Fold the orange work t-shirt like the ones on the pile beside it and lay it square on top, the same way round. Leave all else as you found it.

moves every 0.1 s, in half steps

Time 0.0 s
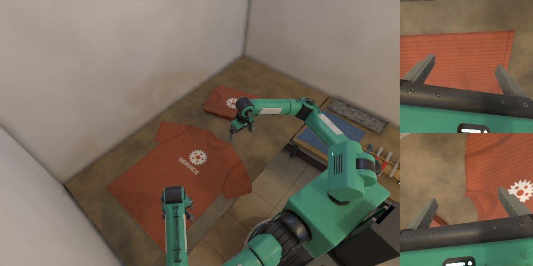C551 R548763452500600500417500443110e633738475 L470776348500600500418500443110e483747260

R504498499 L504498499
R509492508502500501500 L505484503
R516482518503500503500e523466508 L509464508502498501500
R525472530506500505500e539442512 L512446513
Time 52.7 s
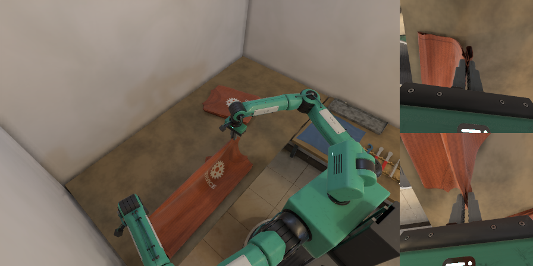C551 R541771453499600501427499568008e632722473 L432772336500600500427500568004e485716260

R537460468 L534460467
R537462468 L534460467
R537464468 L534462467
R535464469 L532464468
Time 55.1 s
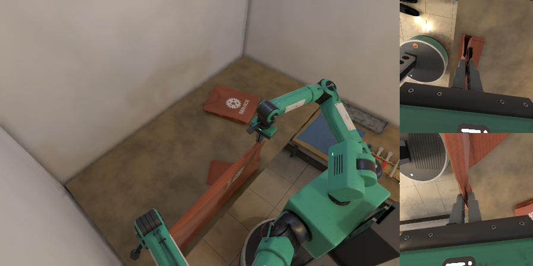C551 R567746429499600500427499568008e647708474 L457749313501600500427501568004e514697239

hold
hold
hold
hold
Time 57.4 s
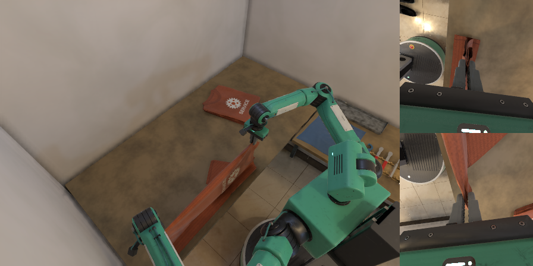C551 R561756434501600499427501569008e644714475 L452758317501600499427502568004e507701242

R483518520 L482514518
R483518520498500499500e487508498 L481516520
R483516520 L481516520500500500500e471516521
R481516520 L482518518498500499500
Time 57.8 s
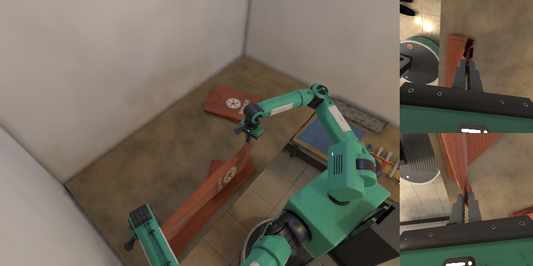C551 R556760438502600498427503568008e642716475 L447762322502600498427503568004e501704246

R481520520499500498500 L484520517498500499500
R481522522 L482522518
R483524520498500499500 L482524518499500498500
R483526520498500499500 L484524517498500499500
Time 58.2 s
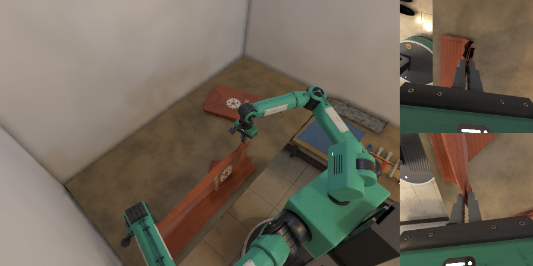C551 R552766443504600496427505568008e638719475 L443768326504600497427506568004e495710251

R481526522 L484526517498500499500
R481526522499500498500 L484526515498500499500
R483528520498500499500 L484526517
R484526517498500499500 L486524517498500501500
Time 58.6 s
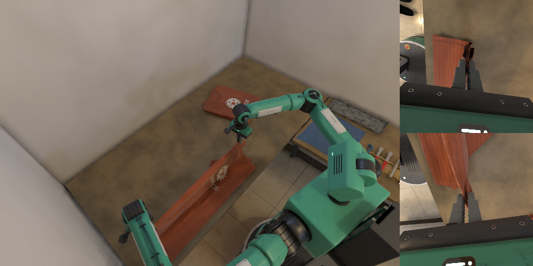C551 R547772447505600495427507568008e635723474 L438774330506600495427508568004e489718255

R491516511 L493514510
hold
L503496497500500500500
L505496496
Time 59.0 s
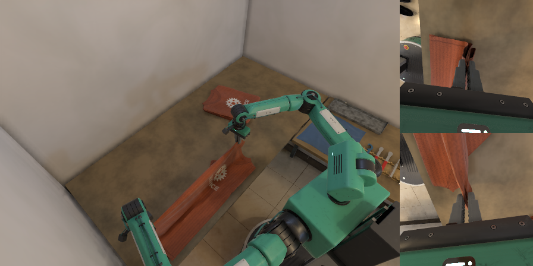C551 R546774448505600495427508568008e634724474 L437776331506600495427508568004e487722256

hold
hold
hold
hold
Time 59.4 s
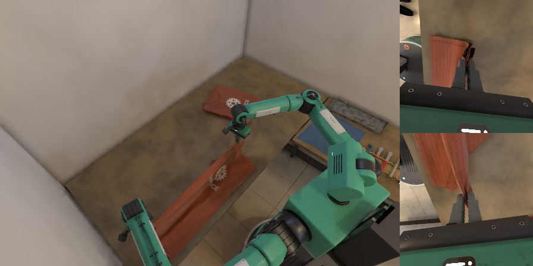C551 R546774448505600495427508568008e634724474 L437776331506600494427508568004e487722256

hold
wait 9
R494512508 L495510506e489510514
R486526517499498498500 L487522514498500499500e483506526
R481532522497498497500 L482528518e478504533
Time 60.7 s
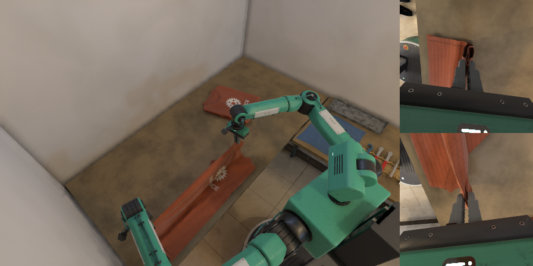C551 R544776450506600494427508568008e632726473 L436778332506600494427509568004e485723259

R481530522497500497500 L480526518498500499500
R483528520 L482524518499500498500
R484526517499500498500 L483522520499500498500
R483528520498500499500 L482522518498500499500
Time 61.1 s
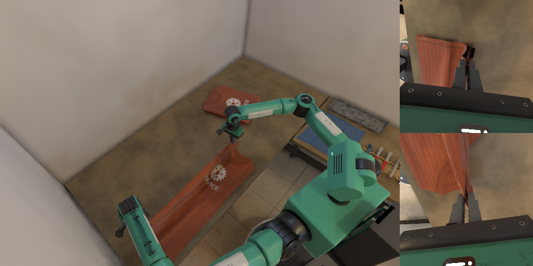C551 R539783454508599493427511568008e628730472 L431785337509599492427512568004e482718266

R481528520498500499500 L480522518498500499500
R481528520498500499500 L481522520
R483526520499500498500 L481522520498500499500
R483526520499500498500 L482522518
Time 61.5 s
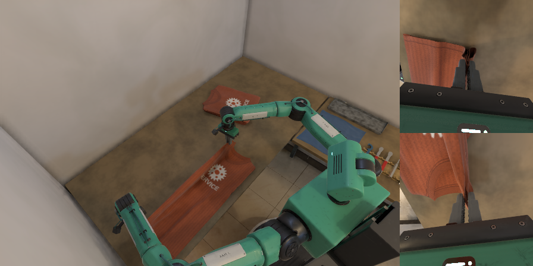C551 R535790459510599490427514567008e623734470 L426790341511599490428515568004e478712277

R481524520 L483520520
R482524518 L484520517500500500500
R482522518499500498500 L482520516
R483520520498500499500 L484520515499500498500
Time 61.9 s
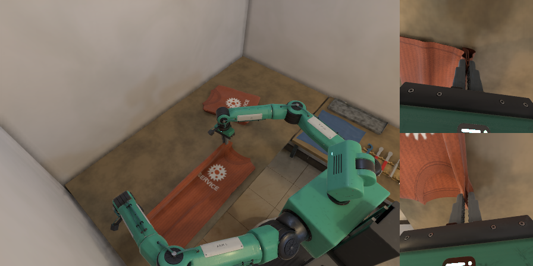C551 R530795463511599490428515567008e618737467 L422796345511599489428516567004e476711285

R482520518 L484518517498500499500
R485520519500500500500 L486518517
R486518517499500498500 L486516515
R488518516 L485516513500500500500
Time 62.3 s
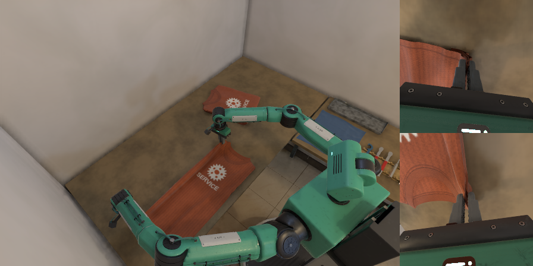C551 R526800467512599488428517567008e612740463 L418800349512599488428517567004e474712294

R487518514 L487516514
R486516515 L489514512
R487514514 L489512512
R489512514 L489512512
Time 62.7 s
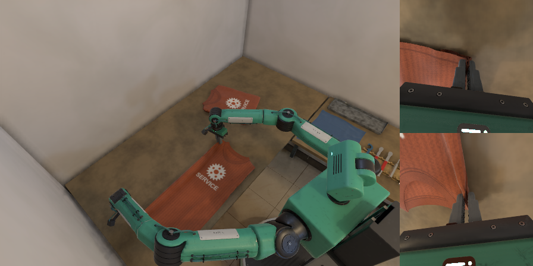C551 R522804470512598488428517567008e607742459 L415804352513598488428517567004e472714300

R491512513 L491512511
R491510511 L491510511
R492508509 L492508509
R497504505
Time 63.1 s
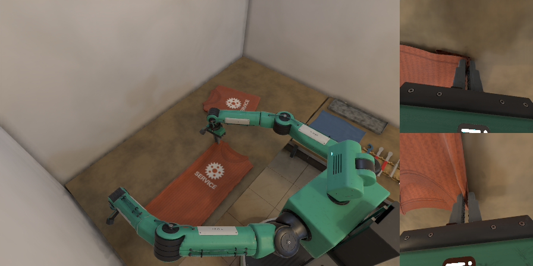C551 R519807473512598488428517567008e603744455 L412807354513598488428517567004e471716305

L502498499
hold
hold
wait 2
L502496499
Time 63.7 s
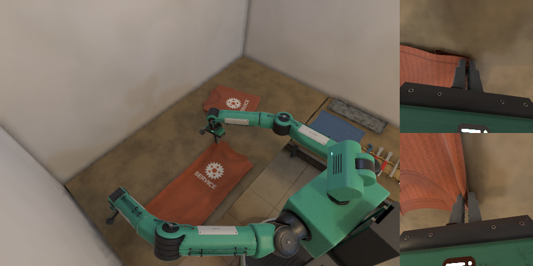C551 R519807473512599488428517567008e603744455 L412807354513599488428517567004e471716305

L502494499
hold
hold
hold
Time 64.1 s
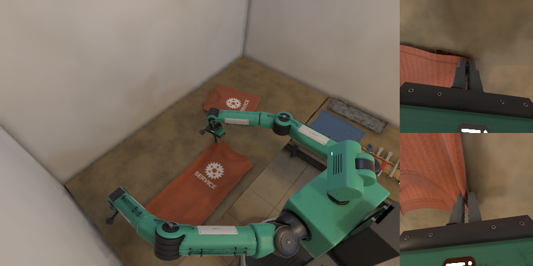C551 R519807473512599488428517567008e603744455 L412807355513599488428517567004e471716305

R501496502500500500510 L499496502500500500514
R498496507500500500525 L495494506500500500527
R494496508 L492494509
R492496509500500500516 L492496509500500500515
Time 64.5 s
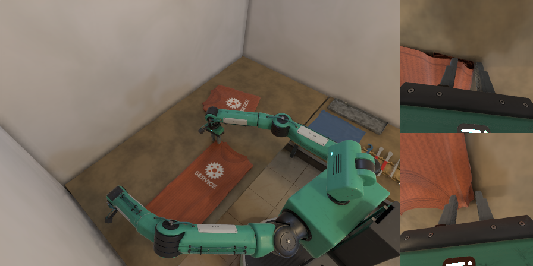C551 R518807475513598488428517567042e600744452 L410807356513598488428517567041e471717307

R492496509 L493496510
R493496506 L493494510
R497496503
hold
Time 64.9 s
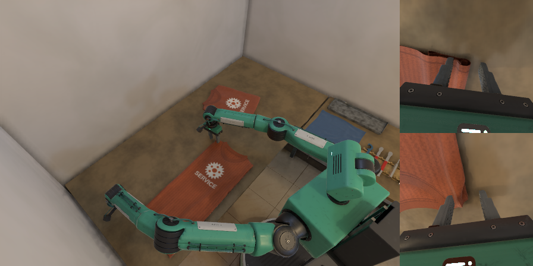C551 R515806477513598488428517567046e595744447 L408806358513598488428517567046e471717311

hold
R508498498
hold
hold
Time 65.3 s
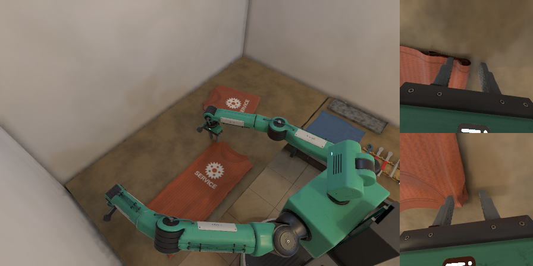C551 R516807477513598488428517567046e595744447 L408806358513598488428517567046e471717310

L502498499
hold
R507496496
R508496493
hold
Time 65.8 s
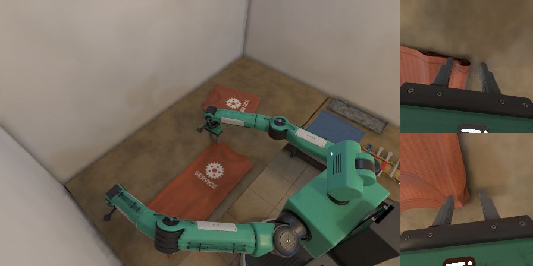C551 R516806476513598488428517567046e596744448 L408807358513598488428517567046e470718311

L504496499
hold
hold
R502482501503500503504 L501480502501500502504
R501468504506500507503 L497464505504500505500
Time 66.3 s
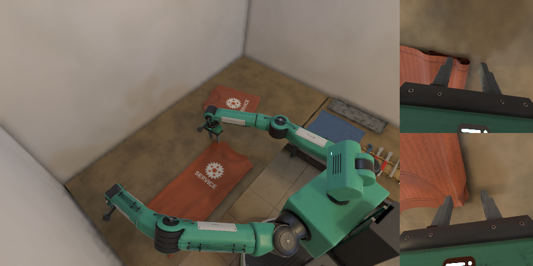C551 R515804477511599490428515568050e597744449 L408804358512599489428516567050e471717310

R501458504509500508500 L498456507506500507500
R502458499507500508500 L499458504506500507500
R499458498507504508500 L499460502504504505500
R501460498506510507500 L501460502503508503500
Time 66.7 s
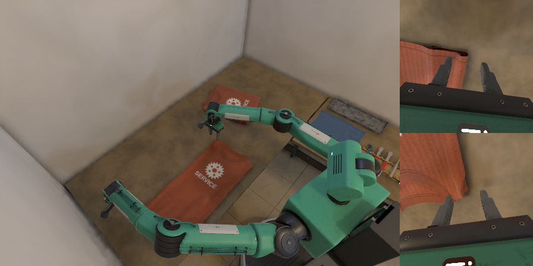C551 R515796477505600495429507570049e602738455 L407796359508599492429511569050e472713307

R504460491506514505500 L507458504505512503500
R506458484503516503504 L516456506506516505503
R508456471502518501500 L523456508505518503500
R510456464502520501500 L528456511503520503503
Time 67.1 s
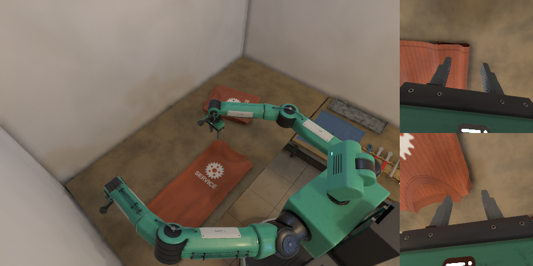C551 R515787473503600498438504578053e606733458 L410787361505600495438507578054e473709301

R510458455502520501500 L534458515505520503500e509478487
R511460451501520504503 L536460517505520503500
R512464449501522504500 L539464518505522503500
R512472449502522501500 L541470519505522503504
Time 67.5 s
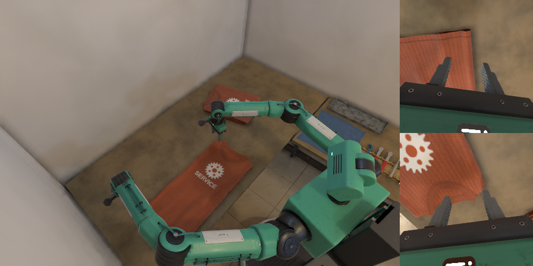C551 R517779462500600499451501587056e611727461 L417779365501600498451502587058e476705296

R513480450502522501500 L542478521503522503500
R511488453501522502500 L539484520502522501500
R509494472500514500500 L527490513502514501500
R506496492500504500505
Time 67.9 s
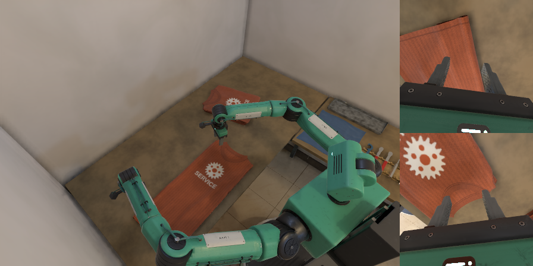C551 R519777455500600500463500593056e613725462 L424777369500600500462500593058e477703293

R502498499
hold
R504498499500500500497
hold
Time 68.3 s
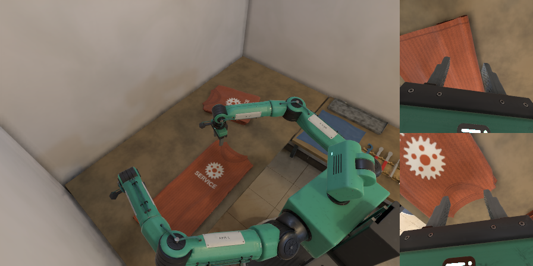C551 R519777455500600500463500593061e613725462 L423777369500600500462500593058e477703293

hold
R502498499500500500507
hold
R503498497500502500500 L506498500500502500504
R508494479500510500500 L521494508500512500500
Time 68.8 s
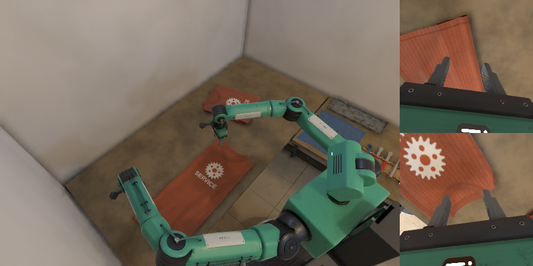C551 R519777454500600500463500593058e613725462 L424777369500600500462500593058e477703293

R513492461500520500503 L537490520500520500503
R515490452500524500500 L547488524500524500500
R515492450500526500500 L547490526500526500500
R513492450500526500500 L548492528500526500500
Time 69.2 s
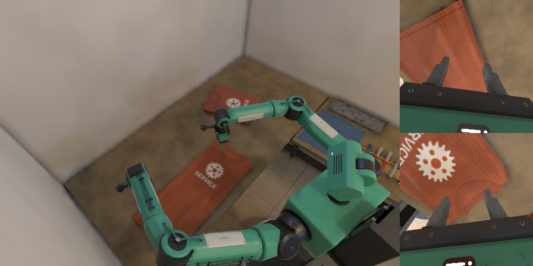C551 R521776445500600500479500598061e613723462 L432776374500600500479500598061e477702294

R513492450500526500503 L548492528500526500503
R514492448498526501500 L550490527500526500500
R513492446498526501500e498484494 L552490527500526500504
R514492448500526500500e493484492 L552492529500526500500
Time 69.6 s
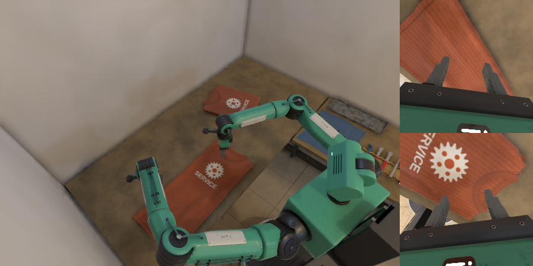C551 R524774434500600500499500600064e613720462 L442774380500600500499500600061e478700296

R514492448500526500503 L553492532500526500506
R516494449500526500500 L554494534500526500500
R516492449500526500500 L556494534500526500500
R516494447500526500500 L556492534500526500500
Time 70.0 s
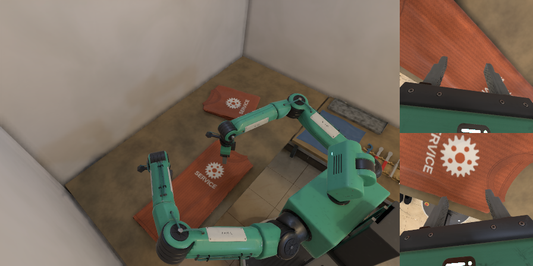C551 R527773423500600500519500598067e613718460 L453773388500600499518501598067e478697300

R515494446500524500503 L556490536502526499503
R514494448498524501500 L556492536502526499500
R515494450498524501500 L556496536500526500500
R515496452500524500500 L557496538499524498500
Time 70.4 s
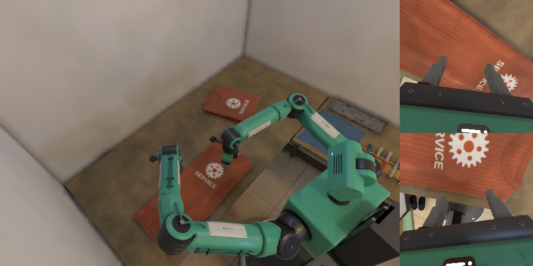C551 R530772412500600500537500593070e611715458 L465772395499600500537500593070e479694306

R515496452500524500503 L557494538499524498503
R515496450500524500500 L557494538500524500500
R515496450500522500500 L556496536502522499500
R515496452500522500500 L556496536502522499500
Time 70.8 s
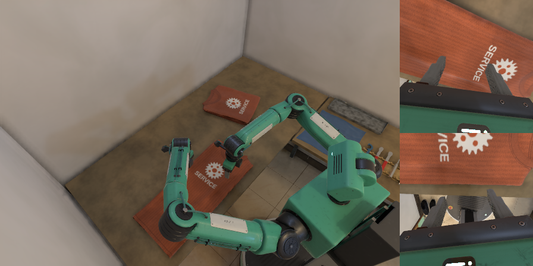C551 R532772402500600500553500585073e608713455 L476772404500600500553500585073e480692314

R516496454500522500500 L552496537500522500500
R514496456498520501500 L552496537500520500500
R515498458498520501503 L552496537500520500503
R513498459500520500500 L552496535500520500500
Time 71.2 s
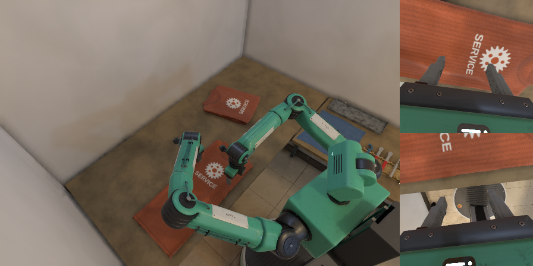C551 R535772392500600500566500575076e606710452 L487771412500600499566500575076e482689323

R513498459500518500500 L549498532502518499500
R513498461500516500500 L549498532502518499500
R512496463500516500500 L547498532500516500500
R511496468500516500500 L544496531500514500500
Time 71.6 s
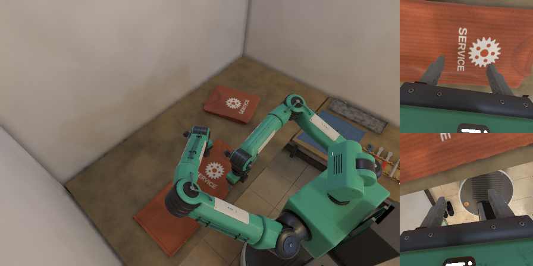C551 R537771384500600500575500566076e603708449 L497771420500600500576500566076e484688332

R512498469500514500503 L541496527500514500503
R512498471500512500500 L536498525500514500500e503510532
R511498474500512500500 L531498522500512500500e496522528
R506500484 L520498513e495518518
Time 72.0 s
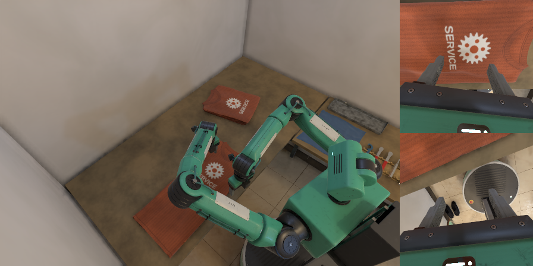C551 R539771378500600501582500558079e601706446 L505771425500600499582500557079e485689339

hold
L504498499
hold
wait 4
R501498502
